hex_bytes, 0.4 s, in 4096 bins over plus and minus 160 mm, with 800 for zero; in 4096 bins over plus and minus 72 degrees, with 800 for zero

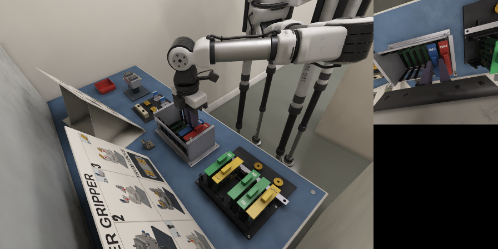R -30 405 445, 1 100 1, 61 0 -79, 16. Base. Camera 535, -8 68 73, 99 12 0

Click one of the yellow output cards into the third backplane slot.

7B0AEE6A9800800800DAA800800800
